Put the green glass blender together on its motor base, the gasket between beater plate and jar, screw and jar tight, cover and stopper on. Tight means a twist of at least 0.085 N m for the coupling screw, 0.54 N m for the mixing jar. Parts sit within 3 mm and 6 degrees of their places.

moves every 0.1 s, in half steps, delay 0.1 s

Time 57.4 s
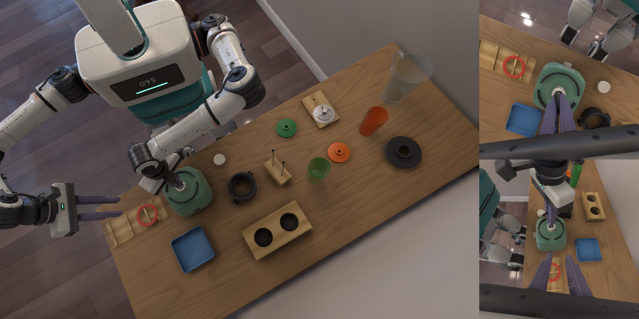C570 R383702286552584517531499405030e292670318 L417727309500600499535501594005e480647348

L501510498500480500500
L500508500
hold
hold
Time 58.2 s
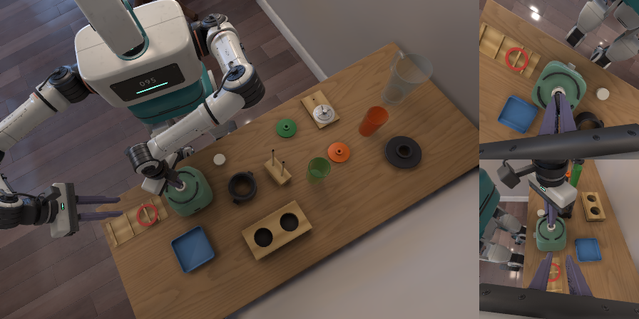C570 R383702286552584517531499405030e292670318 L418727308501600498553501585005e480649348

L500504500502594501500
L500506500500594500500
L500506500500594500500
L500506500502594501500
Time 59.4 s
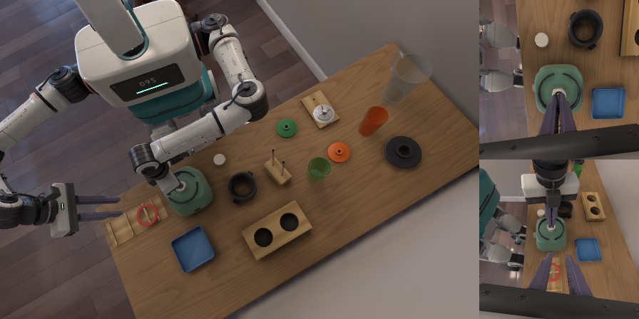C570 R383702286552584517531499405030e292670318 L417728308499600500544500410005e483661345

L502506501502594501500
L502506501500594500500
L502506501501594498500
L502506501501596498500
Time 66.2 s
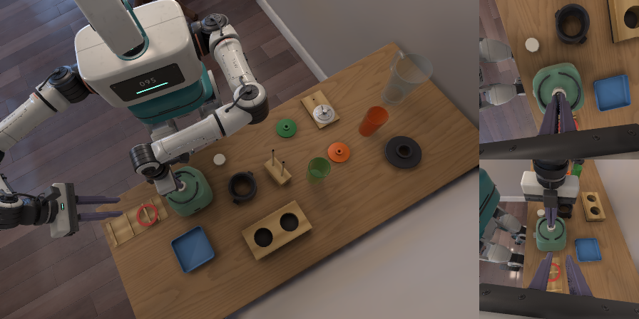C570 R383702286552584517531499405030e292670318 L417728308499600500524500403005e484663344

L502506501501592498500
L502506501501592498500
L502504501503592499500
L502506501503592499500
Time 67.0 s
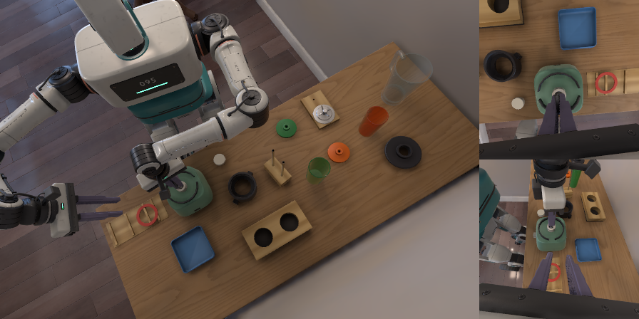C570 R383702286552584517531499405030e292670318 L417728308500600500408500461005e484668343

L502506501501592498500
L502502501501592498500
L502502501501592498500
L502502501501590498500
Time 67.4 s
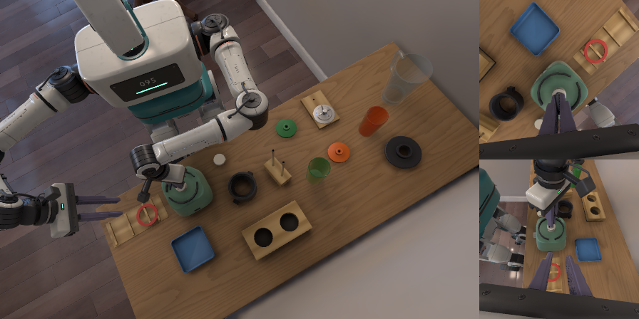C570 R383702286552584517531499405030e292670318 L417729308501600500405501531005e483670343

L502504501500590500500
L502504501500568500500
L502504501501530498500
hold
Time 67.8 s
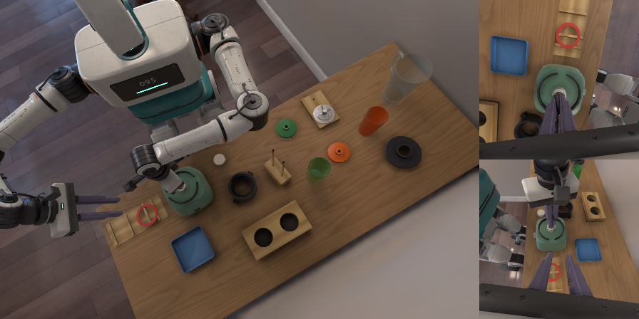C570 R383702286552584517531499405030e292670318 L417729308501600499430501571005e483671343

hold
L500494500
L500488500500492500500
L500488500500454500500
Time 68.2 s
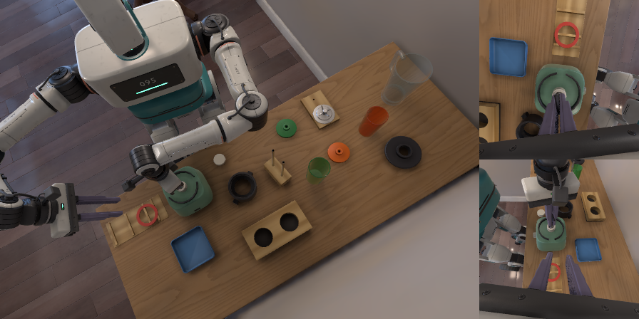C570 R383702286552584517531500405030e292670318 L417727308501600500429501570005e483670343

L500494500500414500500
L498500499500398500500
L498500499500396500500
L500500500500394500500
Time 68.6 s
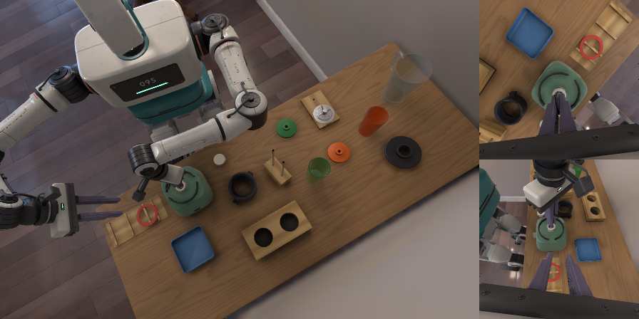C570 R383702286552584517531499405030e292670318 L417727308501600500400501505005e483669343

L500500500500394500500
L500500500500396500500
L500500500499396502500
L500500500499396502500
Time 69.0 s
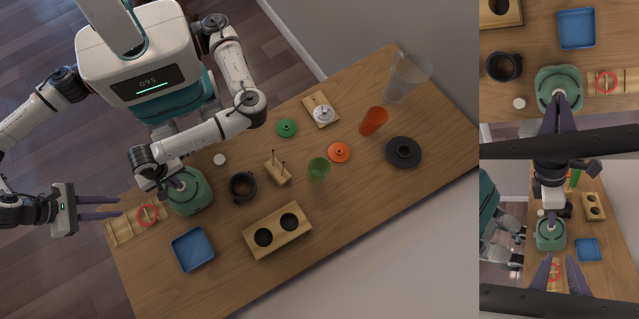C570 R383702286552584517531499405030e292670318 L417727307500600501428501431005e483667343

L502500501500396500500
L503500499500394500500
L500500500500394500500
L500500500500396500500
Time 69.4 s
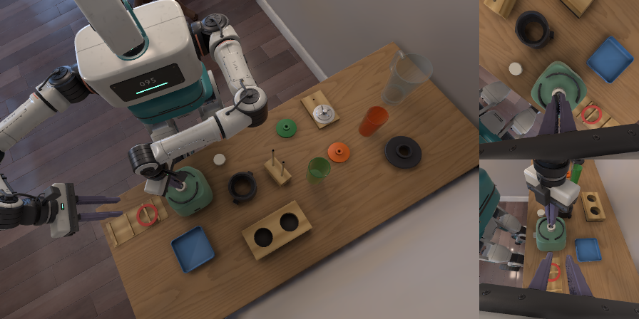C570 R383702286552584517531499405030e292670318 L418727307500600501500501400005e483665344

L500500500499396502500e503486504
L500500500499394502500
L500500500500394500500
L501500503500396500500
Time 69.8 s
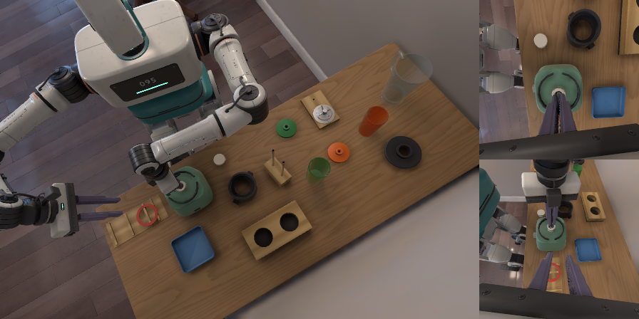C570 R383702286552584517531499405030e292669318 L418727308499600500573501431005e483663344

L501500503500396500500
L500500500500394500500
L500500500500394500500
L500500500500396500500e497478505
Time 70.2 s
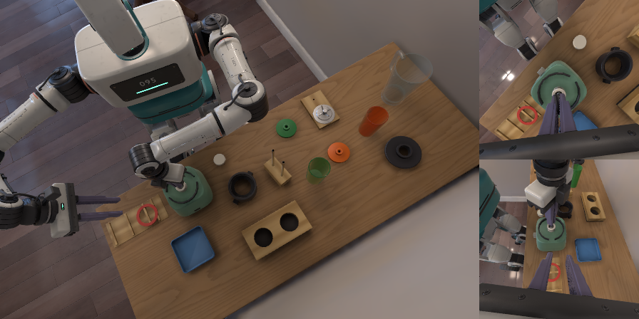C570 R383702286552584517531499405030e292669318 L418727308499600499600501506005e483660345

L500500500500396500500
L500500500500396500500
L500500500500396500500
L499500502500394500500
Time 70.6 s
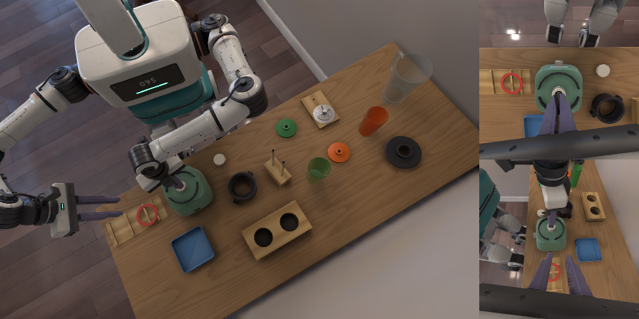C570 R383702286552584517531499405030e292670318 L418727308500600499565501576005e482655346

L500500500500402500500
L500506500500440500500
L500510500
L500508500500498500500
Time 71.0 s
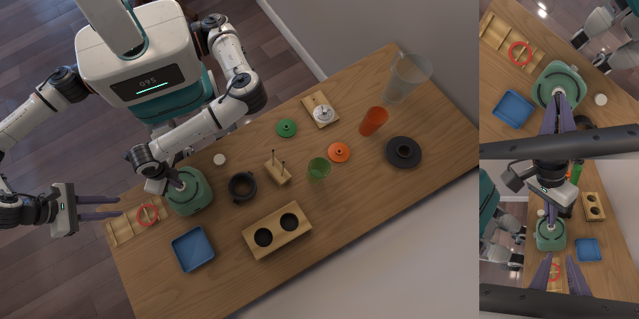C570 R383702286552584517531499405030e292670318 L417728308501600498523501597005e482653346

hold
hold
L500508500500522500500
L500506500500560500500
L500506500502584501500
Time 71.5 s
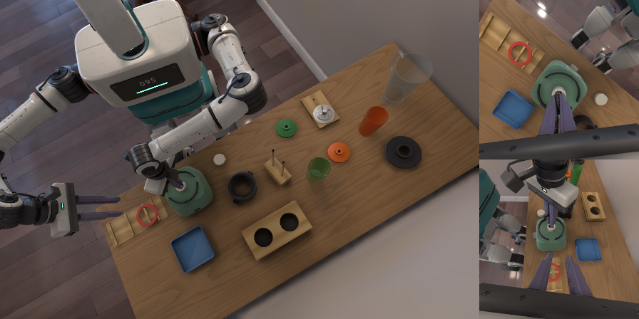C570 R383702286552584517532499405030e292670318 L417728308501600498535501594005e482654346

L500506500502592501500
L499506502500594500500
L499506502500594500500
L499504502502594501500
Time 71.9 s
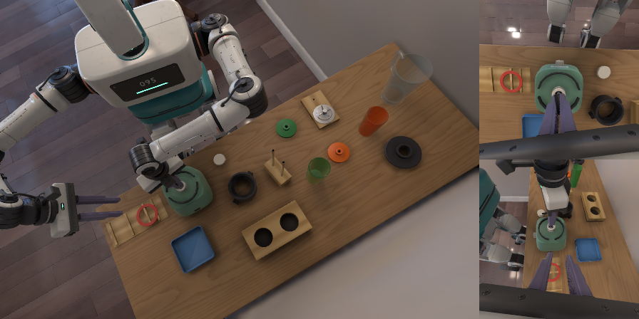C570 R383702286552584517531499405030e292670318 L417728308500600498587501549005e483658345

L502504501500594500500
L502504501500594500500
L502504501501592498500
L502506501501592498500
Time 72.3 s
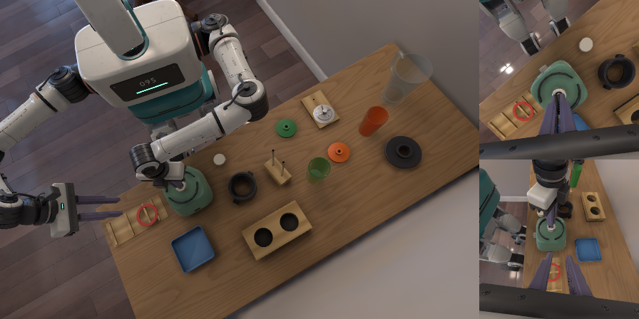C570 R383702286552584517531499405030e292670318 L418728308499600499598501481005e483661345

L502506501502594501500
L502506501502594501500
L502504501501592498500
L502506501501592498500
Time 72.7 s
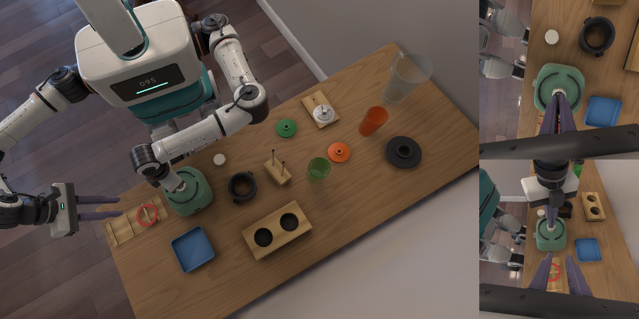C570 R383702286552584517531499405030e292670318 L418728308498600500562501421005e484664344

L502506501501594498500
L502506501500594500500
L502504501500592500500
L502506501501592498500
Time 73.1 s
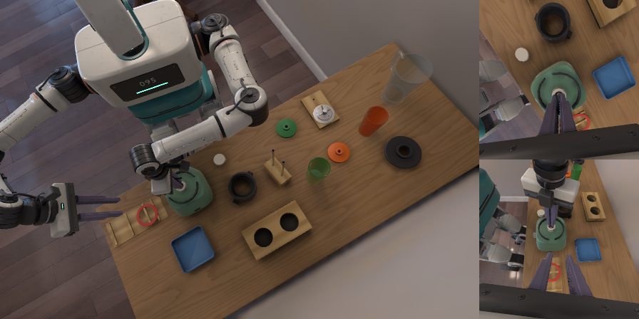C570 R383702286552584517531499405030e292670318 L417728308499600500496500400005e484666344

L502506501501592498500
L502506501501594498500
L502504501503594499500
L502506501501592498500
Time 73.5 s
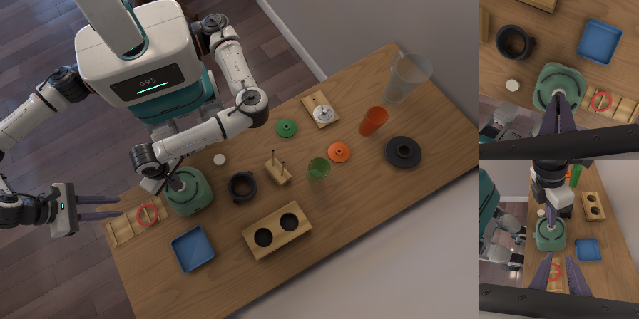C570 R383702286552584517531499405030e292670318 L417728308500600500432500427005e484668343

L502506501501592498500
L502506501501594498500
L502504501501594498500
L502506501501592498500
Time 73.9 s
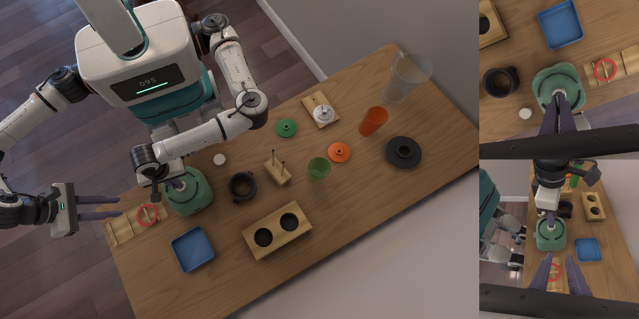C570 R383702286552584517531499405030e292670318 L417728308501600500401501489005e483670343

L502506501501592498500
L502506501501592498500
L502506501501592498500
L502504501501568498500
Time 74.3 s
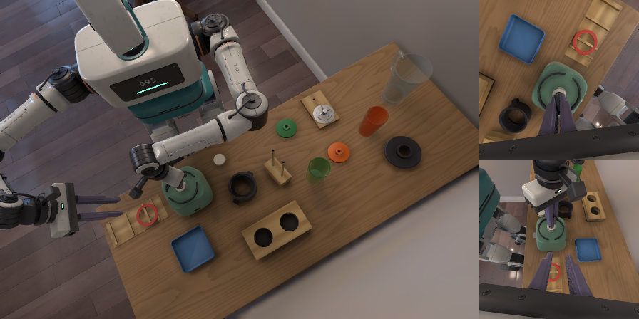C570 R383702286552584517531499405030e292670318 L417728308501600499417501555005e483671343

L502504501500532500500
hold
hold
L500494500
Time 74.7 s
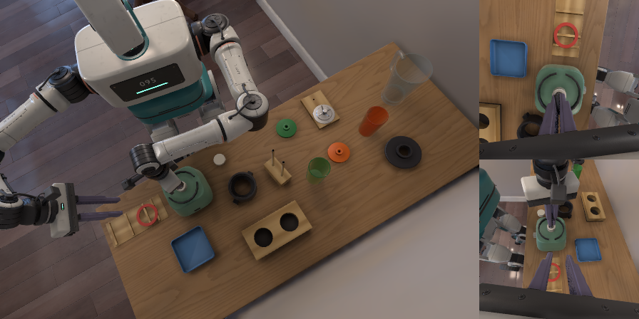C570 R383702286552584517531499405030e292670318 L417728308501600499431501573005e484671343

L500490500503492499500
L500492500500454500500
L500498500500416500500
L500500500500400500500
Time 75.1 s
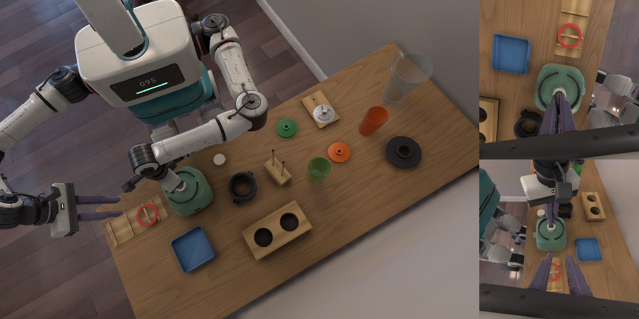C570 R383702286552584517531499405030e292670318 L417727308501600499416501554005e483670343

L500500500500396500500
L500500500500394500500
L500500500501394503500
L500500500499396502500
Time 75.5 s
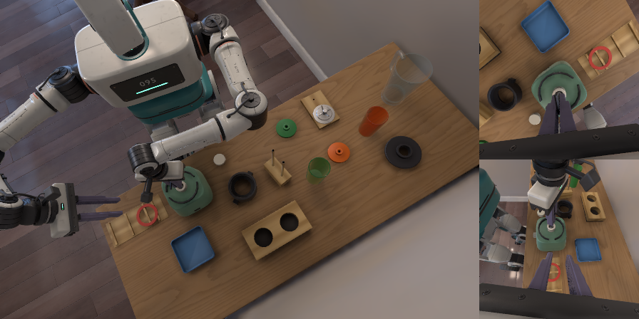C570 R383702286552584517531499405030e292670318 L417727308501600501403501476005e483669343

L500500500500396500500
L500498500500396500500
L500498500500394500500
L500500500499394502500
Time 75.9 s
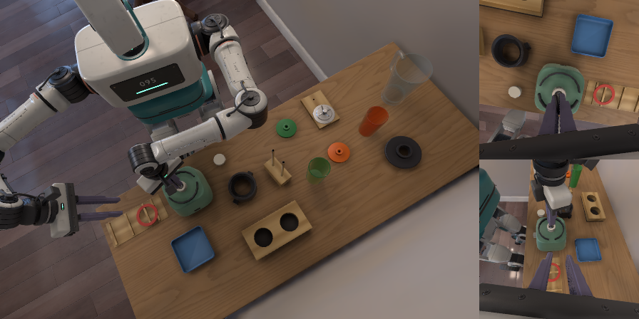C570 R383702286552584517531499405030e292670318 L417727308500600501450501414005e483667343

L500500500499396502500
L500500500500396500500e501486503
L500500500502394501500
L500500500499394502500
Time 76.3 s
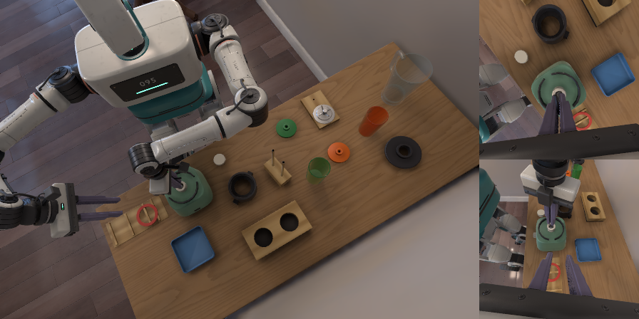C570 R383702286552584517532499405030e292669318 L417727308499600500528501404005e483664344

L502498501500396500500
L500498500500396500500
L498500499500396500500
L500500500500396500500
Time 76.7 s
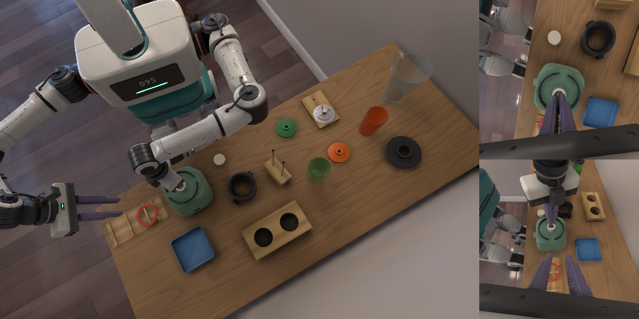C570 R383702286552584517531499405030e292669318 L418727308499600499589501454005e483662344

L502500501500394500500e499478506
L500500500500394500500
L500500500500396500500
L500500500499396502500
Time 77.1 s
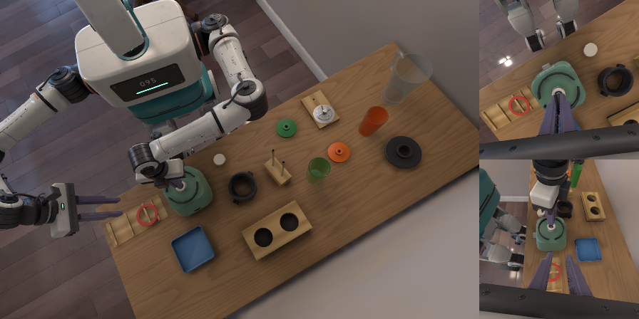C570 R383702286552584517531499405030e292670318 L417727308500600499594501533005e483658345

L500498500500394500500
L500498500500394500500
L500502500500402500500
L500506500500440500500
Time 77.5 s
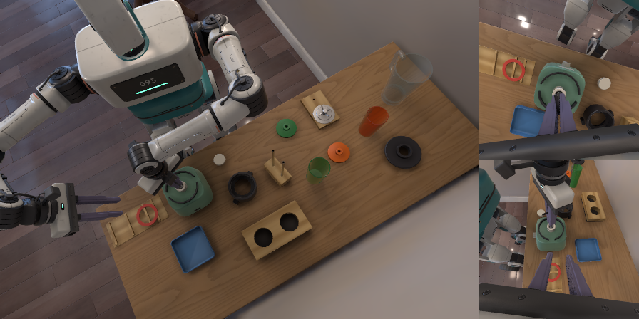C570 R383702286552584517531499405030e292670318 L417726308501600498542501591005e482654346

L499510502
L500508500
hold
L500500500
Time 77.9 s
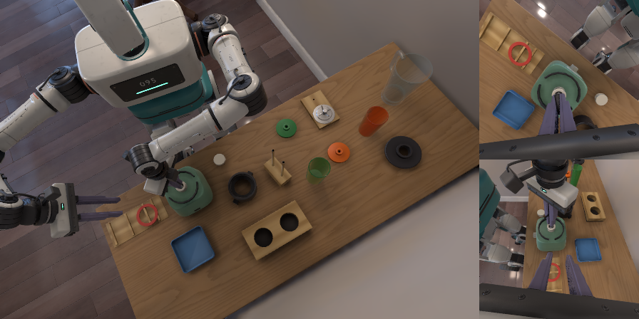C570 R383702286552584517531499405030e292670318 L417728308501600498526501597005e482655346

hold
L500500500500506500500
L500502500500540500500
L500504500500574500500
L500506500500588500500
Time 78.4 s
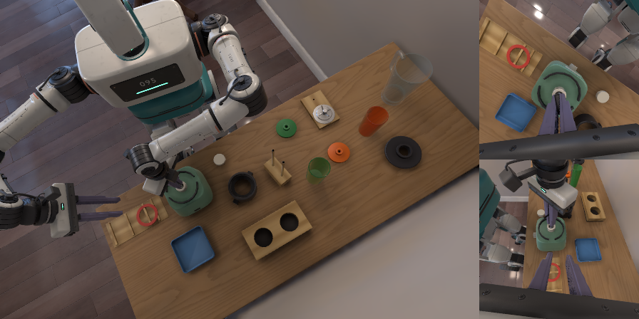C570 R383702286552584517531499405030e292670318 L417728308500600498546501589005e482656346

L500508500500592500500
L500508500500594500500
L500506500500594500500
L500506500500592500500
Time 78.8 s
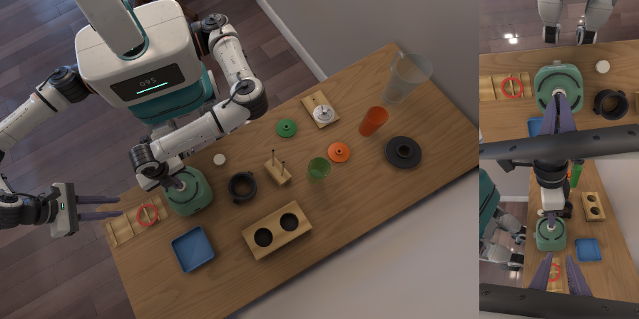C570 R383702286552584517531499405030e292670318 L417728308499600498593501538005e483660345

L500504500500592500500
L500506500500592500500
L500504500500592500500
L500506500501594498500
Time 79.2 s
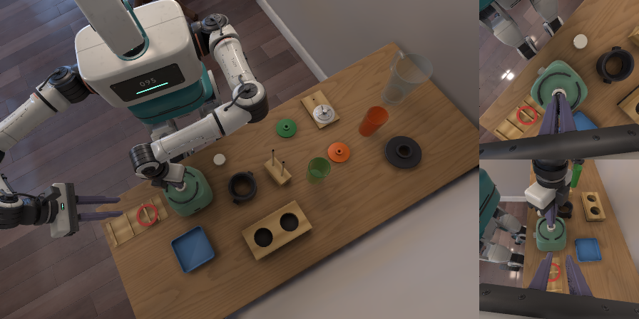C570 R383702286552584517531499405030e292670318 L418728308499600499595501469005e483663344

L500506500501594498500
L500504500502592501500
L500504500502592501500
L500506500500592500500
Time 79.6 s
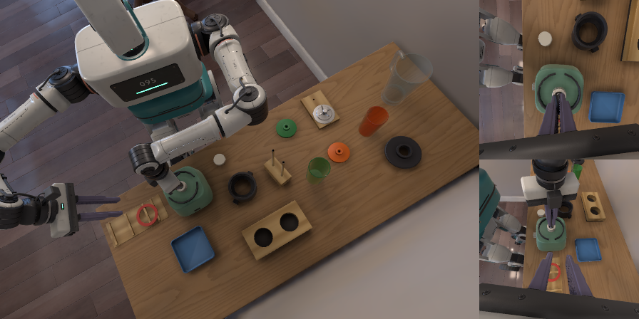C570 R383702286552584517531499405030e292670318 L418728308499600500551501414005e483665344

L500506500500592500500
L500506500500594500500
L500506500500594500500
L500504500500592500500
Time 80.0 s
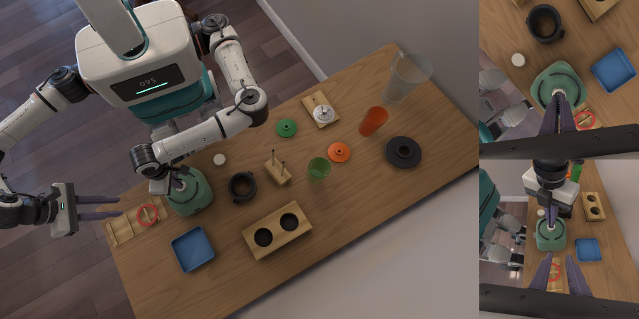C570 R383702286552584517531499405030e292670318 L417728308499600500482500402005e484667344

L500506500501592498500
L500506500501592498500
L500504500501592498500
L500506500502594501500
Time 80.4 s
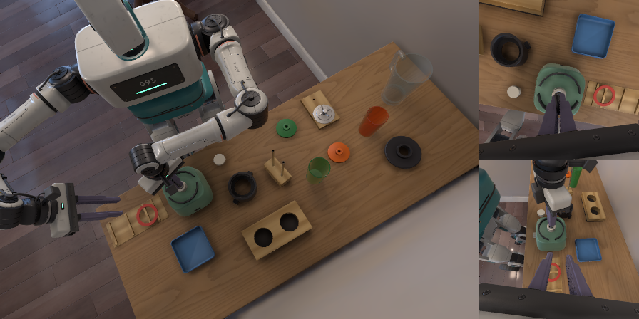C570 R383702286552584517531499405030e292670318 L417728308500600500422500437005e483669343

L500506500502594501500
L500506500500592500500
L500506500501574498500
L500504500501550498500
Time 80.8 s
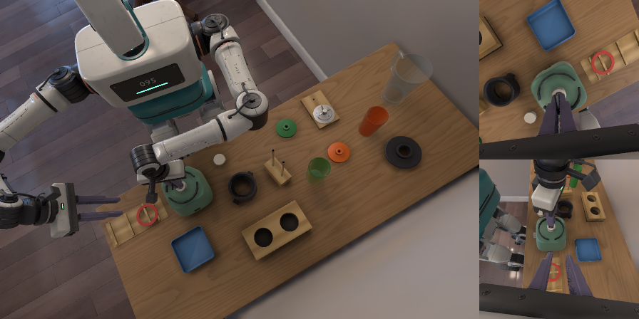C570 R383702286552584517531499405030e292670318 L417728308501600500400501502005e483670343

L500506500500536500500
L500506500500532500500
L500506500500532500500
L500506500500532500500
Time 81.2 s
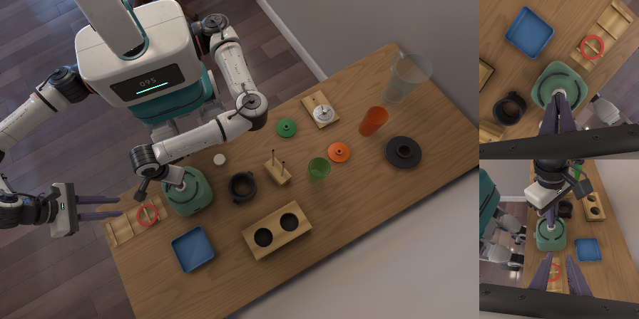C570 R383702286552584517531499405030e292670318 L417728308501600500405501530005e483671343

L500506500500532500500
L500506500500532500500
L500504500500534500500
L500506500500534500500
